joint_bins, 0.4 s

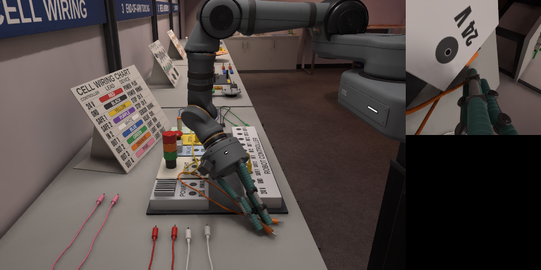R joints 53 -60 79 97 40 59 18, 348 91 28, -48 58 -66, -88 -30 37, 16. Torso joints 858. Base. Camera 474 678 475, 1 -93 -37, -100 0 -2

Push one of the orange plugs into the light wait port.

149 93 53 190 151 91 131 17 128 128 128 128
